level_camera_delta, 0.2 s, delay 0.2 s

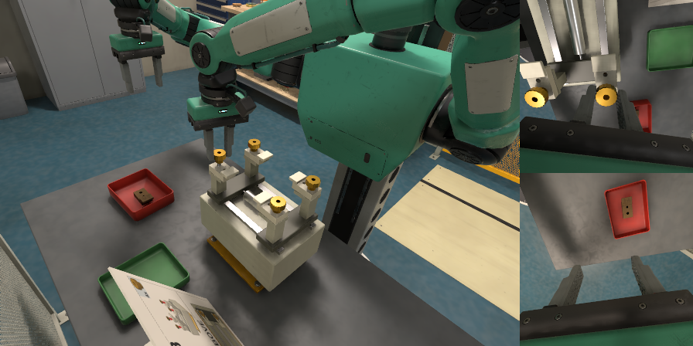R -277 303 741, 0 100 0, -73 0 -68, 68. L -61 354 526, 0 100 0, -89 0 -46, 29. Base. Camera 631, 4 61 79, 100 -7 0

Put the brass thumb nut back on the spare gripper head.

R501499499 L500502501500500500471 B500500500
